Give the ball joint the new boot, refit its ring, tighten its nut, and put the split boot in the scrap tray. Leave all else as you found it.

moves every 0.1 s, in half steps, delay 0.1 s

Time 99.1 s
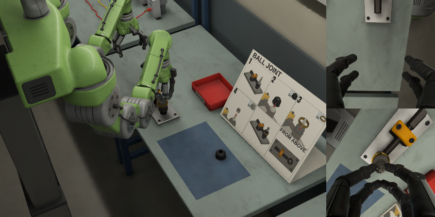C542 R478786585500600499531501595011t519487645i518514646m482505645r482495645e455742514 L443770645500600500409500458089t518553646i518447646m482447646r482553646e411733580

R499496503502460499500
R499496503500460500500
R499496503501460502500
R498496501501460502500
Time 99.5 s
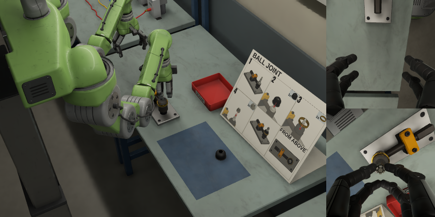C542 R478786586501600500502500600011t519487646i518514646m482505645r482495645e455741514 L443770645500600500409500458089t518553646i518447646m482447646r482553646e411733580

R498496501500460500500
R498496501500460500500
R498496501500462500500
R498496501500462500500
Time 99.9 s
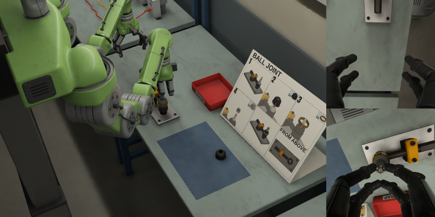C542 R478786587500600500473500596011t519487645i518514646m482505645r482495645e455740515 L443770645500600500409500458089t518553646i518447646m482447646r482553646e411733580

R498496501500460500500
R498496501500460500500
R498496501500460500500
R497496502502460499500
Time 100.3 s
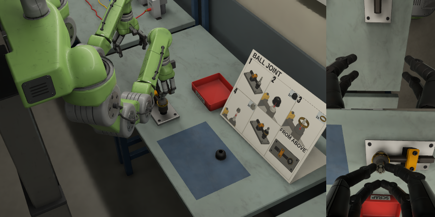C542 R478786588500600500450500587011t519487645i518514646m482505645r482495645e455740516 L443770645500600500409500458089t518553646i518447646m482447646r482553646e411733580

R496494500502460499500
R497494499500460500500
R496496500500460500500
R496496500500460500500
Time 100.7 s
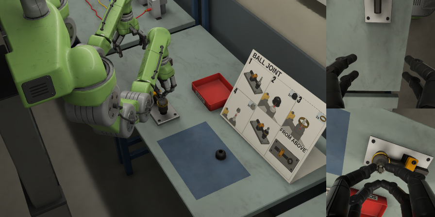C542 R477786590500600500425500566011t519487645i518514646m482505645r482495645e455739516 L443770645500600500409500458089t518553646i518447646m482447646r482553646e411733580

R494496499500460500500
R496496500500462500500
R494496499500462500500
R494496499500460500500
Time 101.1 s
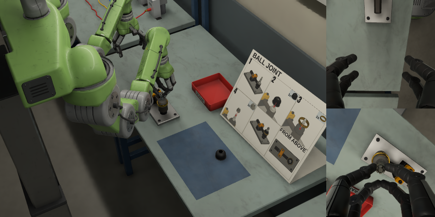C542 R476786590500600500409500542011t519487645i518514646m482505645r482495645e454738517 L443770645500600500409500458089t518553646i518447646m482447646r482553646e411733579

R494496499500460500500
R493496497500460500500
R493496497500460500500
R493496497500460500500
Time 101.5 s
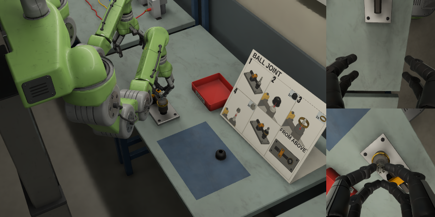C542 R475786591500600500402500518011t519487645i518514646m482505645r482495645e454738517 L443770645500600500409500458089t518553646i518447646m482447646r482553646e411733580

R493496497500460500500
R493496497500460500500
R493496497500460500500
R495496496500462500500
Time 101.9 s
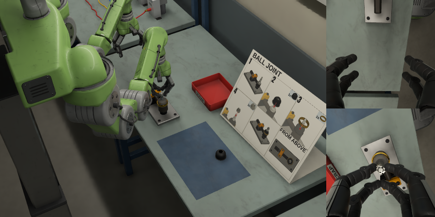C542 R473786591500600500401500485011t519487645i518514646m482505645r482495645e453737516 L443770645500600500409500458089t518553646i518447646m482447646r482553646e411733580

R494494494500462500500
R494494494500460500500
R494496494500460500500
R494496494500460500500
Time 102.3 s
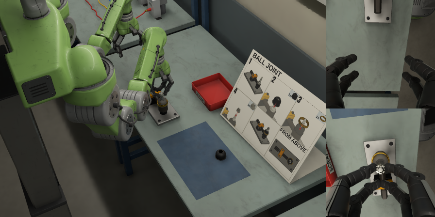C542 R472786590500600500408500461011t519487646i518514646m482505645r482495645e453737516 L443770645500600500409500458089t518553646i518447646m482447646r482553646e411733580

R494494494500460500500
R494494494500460500500
R496496493500462500500
R496496493499462498500
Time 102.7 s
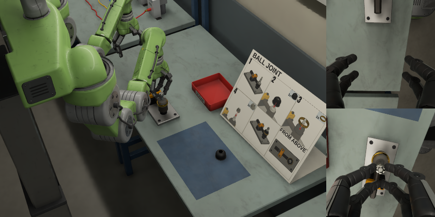C542 R471786590499600500424500436011t519487646i518514646m482505645r482495645e452737515 L443770645500600500409500458089t518553646i518447646m482447646r482553646e411733580

R495496492499460498500
R495496492500460500500
R497496492500460500500
R497494492500460500500
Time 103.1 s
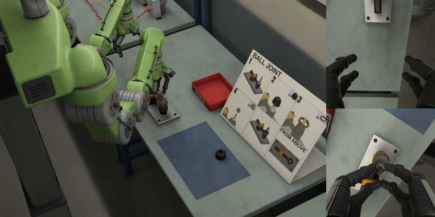C542 R470786589500600500445500416011t519487646i518514646m482505645r482495645e452737514 L443770645500600500409500458089t518553646i518447646m482447646r482553646e411733580

R496496491500462500500
R496500491500462500500
R498500489500460500500
R498500489500460500500
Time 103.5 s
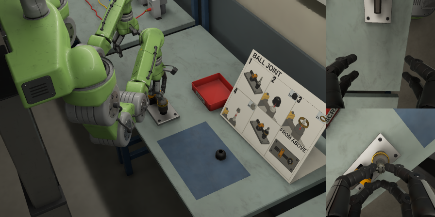C542 R470785587500600500475500403011t519487646i518514646m482505645r482495645e452736513 L443770645500600500409500458089t518553646i518447646m482447646r482553646e411733580

R499500491500460500500
R497500492500462500500
R497498492500462500500
R499498491500460500500
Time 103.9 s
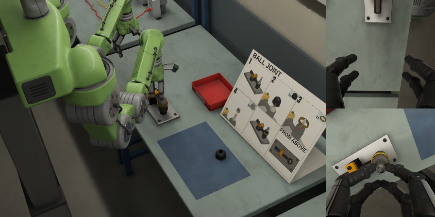C542 R469786586499600500500500400011t519487646i518514646m482505645r482495645e451736512 L443770645500600500409500458089t518553646i518447646m482447646r482553646e411733580

R501498490500460500500
R501498490500460500500
R501498490500460500500
R501498490500462500500
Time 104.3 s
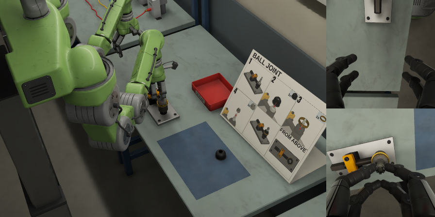C542 R469785585499600500529500404011t519487646i518514646m482505645r482495645e451736511 L443770645500600500409500458089t518553646i518447646m482447646r482553646e411733580

R502498492500462500500
R502498492500460500500
R502498492502460499500
R502498492502462499500
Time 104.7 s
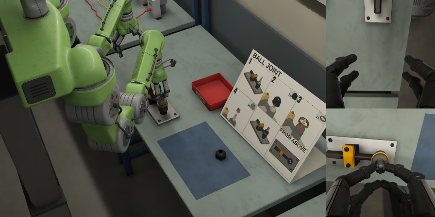C542 R470785584500600500558500419011t519487646i518514646m482505645r482495645e451735510 L443770645500600500409500458089t518553646i518447646m482447646r482553646e411733580

R503498493500462500500
R503496493500460500500
R503496493500460500500
R503496493500460500500
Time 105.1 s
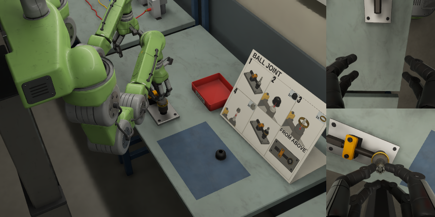C542 R471785583500600500579500439011t519487646i518514646m482505645r482495645e451734509 L443770645500600500409500458089t518553646i518447646m482447646r482553646e411733580

R505498492500460500500
R506498494500462500500
R506498494500462500500
R504498495500462500500
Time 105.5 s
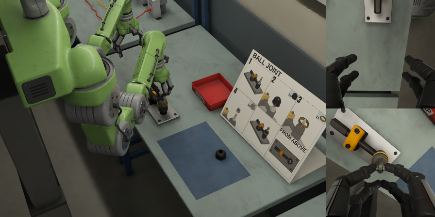C542 R472785582500600500593500464011t519487646i518514646m482505645r482495645e452733508 L443770645500600500409500458089t518553646i518447646m482447646r482553646e411733580

R504498495500460500500
R505498497500460500500
R505498497500460500500
R504498495500464500500
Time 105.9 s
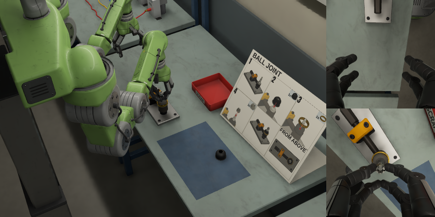C542 R473785582500600499599500488011t519487646i518514646m482505645r482495645e452732508 L443770645500600500409500458089t518553646i518447646m482447646r482553646e411733580

R502498496502478499500
hold
R498498497500498500500
hold
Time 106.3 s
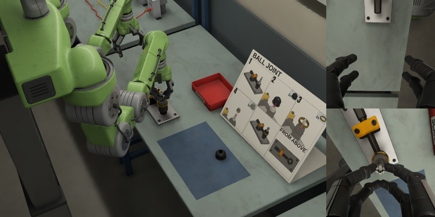C542 R474785582500600500600500506011t519487646i518514646m482505645r482495645e452731508 L443770645500600500409500458089t518553646i518447646m482447646r482553646e411733580

hold
hold
Rt499515493i501477489
R498496497i501477489
R498492497i501477489
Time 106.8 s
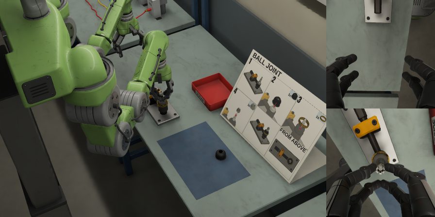C542 R474785582500600499600500506011t518487646i518514646m482505645r482495645e452731508 L443770645500600500409500458089t518553646i518447646m482447646r482553646e411733580

R501490497i501477489
R500490496
R500490496
R501490497
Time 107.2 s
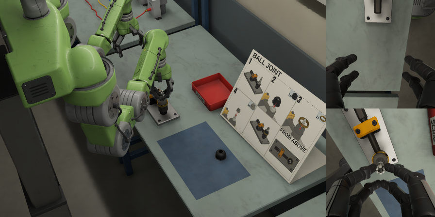C542 R474783582500600499600500506011t518487646i518514646m482505645r482495645e453730508 L443770645500600500409500458089t518553646i518447646m482447646r482553646e411733580

R499488498
R499488498
R499488498
R501488497
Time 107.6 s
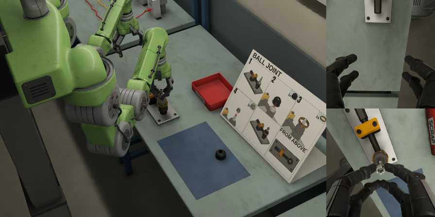C542 R474781582500600500600500506011t518487646i518514646m482505645r482495645e453729508 L443770645500600500409500458089t518553646i518447646m482447646r482553646e411733580

R500490496
R498494497
R498496497
hold
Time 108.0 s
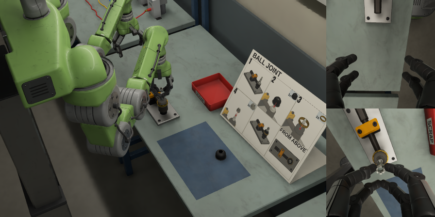C542 R474780582500600499600500506011t518487646i518514646m482505645r482495645e453729509 L443770645500600500409500458089t518553646i518447646m482447646r482553646e411733580

hold
R505492482500506500500
R513488465500512500500
R517486456500516500500
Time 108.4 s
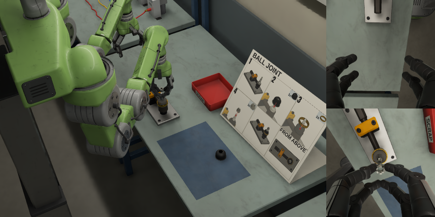C542 R475778579500600500600500502011t518487646i518514646m482505645r482495645e453729506 L443770645500600499409500458089t518553646i518447646m482447646r482553646e411733580

R519488452500516500500 L500496493i500501500m500501500r500499500
R523490447500518500500 L504498488501496502500t500495501i500509501m500509501r500491501
R523494443500520500500 L509498480501494502500t500498500i500503500m500503500r500497500
R526494441500522500500e500506478 L513498472500492500500t500493500i500511500m500511500r500489500e499492479
